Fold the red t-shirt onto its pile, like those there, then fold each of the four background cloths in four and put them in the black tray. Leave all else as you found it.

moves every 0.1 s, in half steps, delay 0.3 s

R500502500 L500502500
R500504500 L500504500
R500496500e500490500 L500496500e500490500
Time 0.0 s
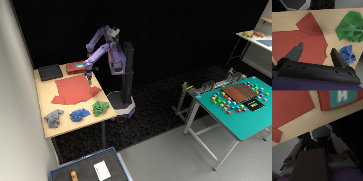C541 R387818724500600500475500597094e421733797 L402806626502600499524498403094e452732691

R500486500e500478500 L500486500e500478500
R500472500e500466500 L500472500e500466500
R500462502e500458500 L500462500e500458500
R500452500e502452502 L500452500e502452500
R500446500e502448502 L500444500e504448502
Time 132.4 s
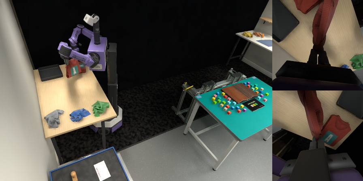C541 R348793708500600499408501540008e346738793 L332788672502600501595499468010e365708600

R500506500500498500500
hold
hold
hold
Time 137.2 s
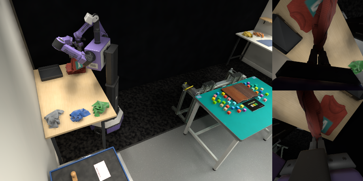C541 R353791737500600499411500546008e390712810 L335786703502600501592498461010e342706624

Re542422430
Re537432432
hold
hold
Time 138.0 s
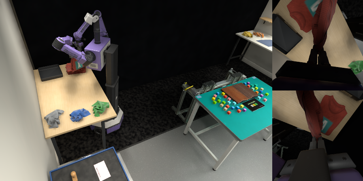C541 R353791737500600499411500546008e399692794 L335786702502600501592498461010e342706624

hold
R500506510500494500500 L508506508500494500500
R499506524500486500500 L515506519500486500500
R498506540500476500500 L526506531500478500500
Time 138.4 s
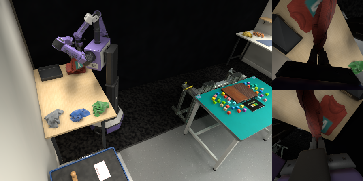C541 R353791737500600499411500546008e399692794 L335786703502600501592498461010e342706624

R498506550500470500500 L534506540498470500500
R497508554500466500500 L540506544498468500500
R497508556502464500500 L540508544500466500500
R497508556502464500500 L540508542500466500500
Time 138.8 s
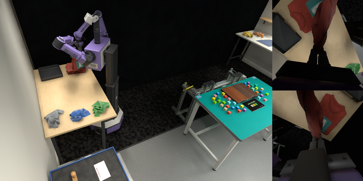C541 R353791743500600499407500536008e401695800 L339786707502600501596498472010e342705629

R495506552502466500500 L536506540500468500500
R498506536502478498500 L527506527500478500500
R499506518502488500500
hold
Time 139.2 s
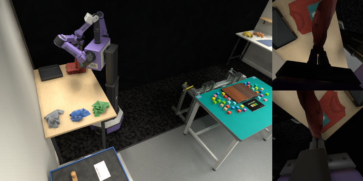C541 R353792753500600499401500515007e405701808 L346786714502600500600498492009e342704638

hold
hold
L500506500500498500500
hold
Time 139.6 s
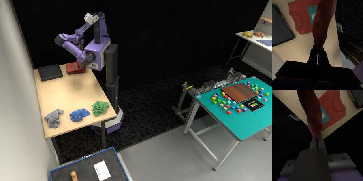C541 R353792755500600500400500510007e406702810 L348786716502600500600498496009e343704640

hold
R498506508500492500500 L507506510500490500500
R493506516500482500500 L517506519500482500500
R493506526500472500500 L528506531500472500500
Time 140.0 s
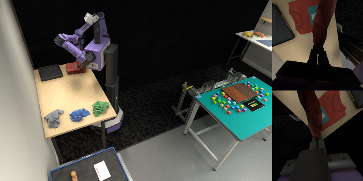C541 R353792756500600500401500510007e406702810 L348786716502600500600498497009e343704640

R492508534500464500500 L536506540500466500500e514490543
R492510536500464500500 L538506542500464500500
R492510534500466500500 L538508540502466500500
R495512530500470500500 L534510536502470500500
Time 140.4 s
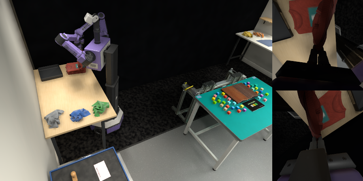C541 R352792759500600500400500496007e408706813 L352787720501600501599498511009e344703645

R495514526502474498500 L528514531502474500500
R499522524502480496500 L525522529502480496500
R501530522502484492500 L521532525502484492500
R501536518504488490500 L515536521504488490500
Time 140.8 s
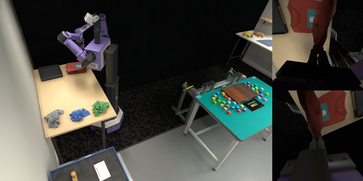C541 R350793766500600500403500477007e409711817 L359787727501600501596499530009e346702653

R501536512504492490500 L509536514504492490500
R502526504 L506526506504496492500
L504516502
hold
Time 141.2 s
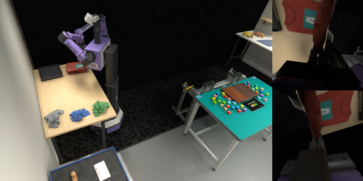C541 R351797769505600502405506469007e407712818 L362792731506600503593493537009e344706656

hold
hold
hold
hold
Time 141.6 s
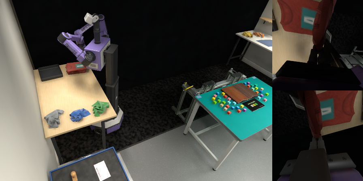C541 R351798769506600502405507469007e406712818 L362793731508600504592491537009e343707657

L500504498500498500500
hold
hold
L500506500
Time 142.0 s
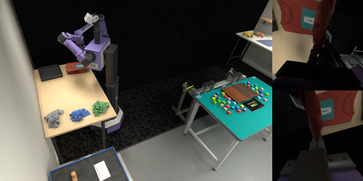C541 R351799769506600502405507469007e406712817 L362793731508600504592491537009e343707657

hold
hold
hold
R500506500
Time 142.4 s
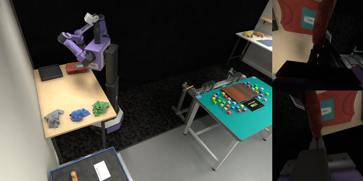C541 R351798769506600502405507469007e406712817 L362793731508600504592491538009e343707656

hold
hold
hold
hold
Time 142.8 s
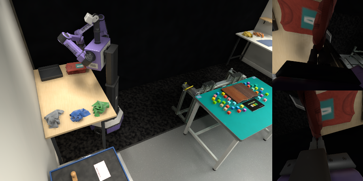C541 R351799769506600502405507469007e406712818 L362793731508600504592491538009e343707656

hold
hold
hold
Re500492494
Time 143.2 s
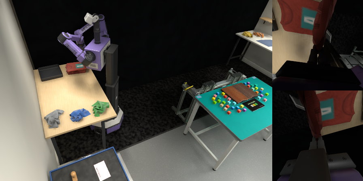C541 R351799769506600502405507469007e406712817 L362793731508600504592491538009e343707656

Re499464474
Re500438452
Re501422434
Re502422424
Re502426418
Re500434414
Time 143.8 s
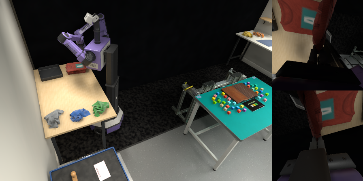C541 R351799769507600502405507469007e406703811 L362793731508600504592491538009e343707657

Re500448424
hold
hold
hold
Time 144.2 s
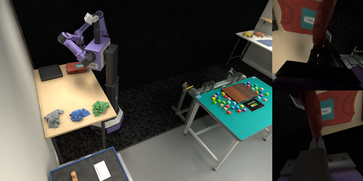C541 R351799769507600502405507469007e406691797 L362793731508600504592491538009e343707657

hold
R494508498500498496500 L494508498500500498500
R488510495 L488510495502500496500
R478514491502500492500 L478512491502500494500
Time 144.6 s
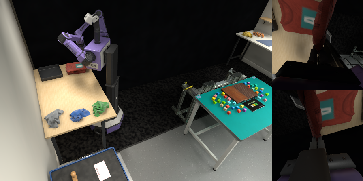C541 R351799769506600502405507469007e406690794 L362793731508600504592491538009e343707656

R473516489504500492500 L473516489504500492500
R465520484504500490500 L467520486504498490500
R463522482505500488500 L463524486505498488500
R463526480505500488500 L463526486507500486500
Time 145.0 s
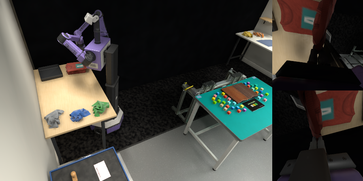C541 R349799769510599503405510469007e400691792 L360794730510599505592489537009e341709654

R463528484505498488500 L463528484507500486500
R465530484505498488500 L465528484507500488500
R465532484505500488500 L465528484505498488500
R467532484505500488500 L467532484505498488500
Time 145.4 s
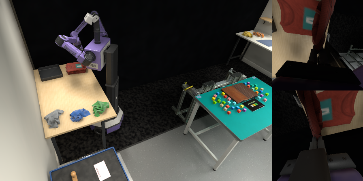C541 R342802766517598506406518470007e389694788 L353797728517598508591481537009e336714649

R467534486503500488500 L467534484505500488500
R467536488502500490500 L469536484506500490500
R471536489502500490500 L471536487504500490500
R480526491 L480526491
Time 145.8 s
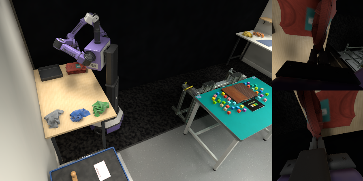C541 R336807763524597508408526470007e379699783 L347802725524596511589473537009e333719644

L490516496502500496500
hold
hold
hold
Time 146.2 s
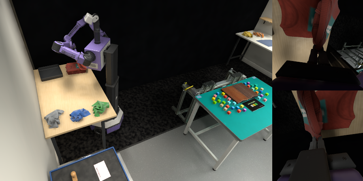C541 R332811761529595509410531470007e372703780 L342807723529595514588468536009e331724641

hold
R494510498502500498500 L494510498500500498500
R488516495502500496500 L490514496500500496500
R482522493502500494500 L484522493502500494500
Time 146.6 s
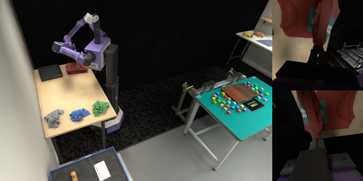C541 R332811761529595509410531470007e372703780 L342807723529595514588468535009e330724641

R478528491502500492500 L480526491504498492500
R475534489502500490500 L475532489504500492500
R473538489504498490500 L471536487504500490500e491528490
R473540487504498490500 L471542487504500490500e490530492
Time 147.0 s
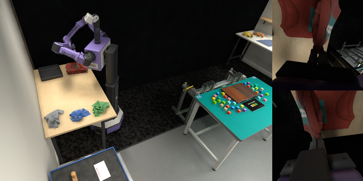C541 R330813761531594510410533471007e369706778 L340809722531594514587466535009e329726640

R473542489504500490500 L471544489504498490500
R475542489502500490500 L473546489504498490500
R476544491502500490500 L473546489505500488500
R476544491504500490500 L473546489507500488500
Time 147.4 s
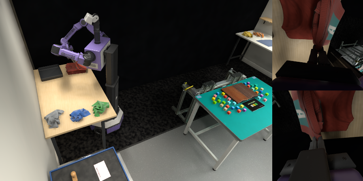C541 R325818759537592513413539471007e362714773 L335814720537592517585460534009e328732638

R476546491505500488500 L476546491507500488500
R476546491505500488500 L478546491506500490500
R478546491505500488500 L480546491504500490500
R482542491504500490500 L482544491504500490500
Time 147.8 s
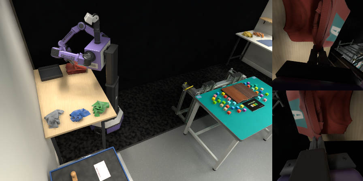C541 R321824757543589514415545472007e356724769 L330821718543588520582453533009e326739637

R484540493504500492500 L484540493504500490500
R488534493502500494500 L488532493504500492500
R492528496502500494500 L492524496
R496518496 L496516498
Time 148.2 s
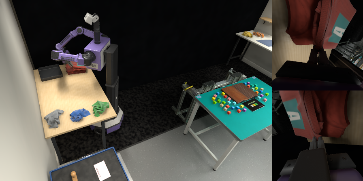C541 R317831756549585516419552474007e352736765 L327829717548585522579447532009e325746637

R498512498 L500510500500500498500
hold
hold
L500506500
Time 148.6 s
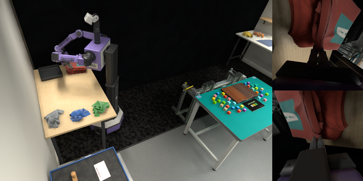C541 R316835755552584517420555475007e351741763 L325832716550583523577445531009e325748637

R500506500
R496510498 L496512498
R492514496 L492516498500500498500
R488518493500500498500 L490518496
R486520493 L490520496502500498500
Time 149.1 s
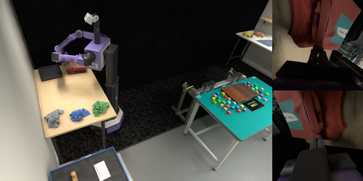C541 R315835755552584518420555475007e351741763 L325832716551583523577444531009e325749637

R484520493500500498500 L490520496502500498500
R486518495 L490520498
R492514496
hold
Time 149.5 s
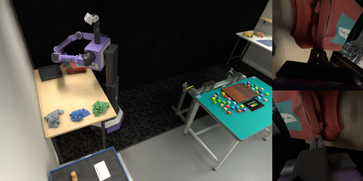C541 R313837754553583517421556474007e350747761 L323834715552582524577443530009e325751637

R500508500
hold
hold
R500506500500500498517 L500506498500500500517
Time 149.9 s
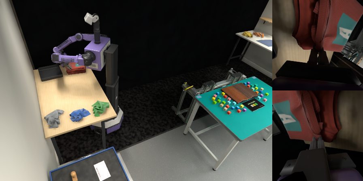C541 R312838753553583518421556474007e350749759 L322835715552582524576443530009e325752637

hold
L500506500
hold
hold
L500506500
